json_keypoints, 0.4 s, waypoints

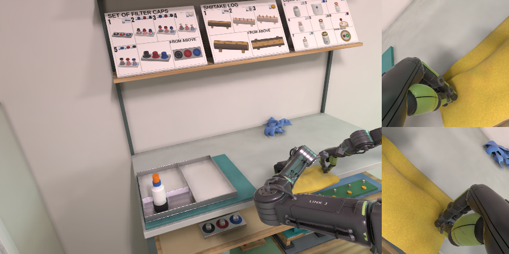R 577 -104 17, 1 0 -100, 98 22 1, 0, tips 15 47 123, 23 49 125, 6 49 124, -10 43 56, -22 42 51. L 575 106 16, 1 0 -100, -100 7 -1, 0, tips 15 -50 124, 25 -48 125, 5 -48 124, -10 -43 56, -22 -42 51. Base. Camera -148 694 699, 88 -23 -41, -28 -95 -9
{"right": {"points": [576.1, -103.7, 136.6, 567.2, -106.0, 16.5, 586.8, -101.5, 16.6], "thumb": [14.5, 47.0, 122.7], "index": [22.9, 49.3, 125.2], "middle": [5.6, 49.1, 124.1], "ring": [-10.5, 42.7, 56.0], "little": [-21.7, 41.6, 51.1]}, "left": {"points": [574.1, 105.4, 136.0, 565.5, 106.2, 15.9, 585.4, 104.8, 16.1], "thumb": [15.3, -49.7, 123.7], "index": [25.0, -47.8, 124.9], "middle": [5.5, -47.7, 124.4], "ring": [-10.0, -42.6, 56.0], "little": [-21.6, -41.5, 51.2]}, "base": [0.0, 0.0, 0.000]}

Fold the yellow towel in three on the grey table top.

{"right": {"points": [586.6, -103.7, 134.4, 577.8, -106.0, 14.3, 597.3, -101.6, 14.5], "thumb": [19.8, 73.6, 106.8], "index": [19.5, 33.9, 117.4], "middle": [4.9, 36.7, 116.1], "ring": [-10.2, 42.5, 56.0], "little": [-21.0, 40.8, 51.8]}, "left": {"points": [589.8, 106.0, 133.8, 581.1, 106.8, 13.7, 601.1, 105.4, 13.9], "thumb": [20.1, -82.1, 105.3], "index": [17.7, -31.6, 116.6], "middle": [4.4, -32.8, 114.9], "ring": [-10.1, -42.8, 55.9], "little": [-21.3, -41.4, 51.5]}}
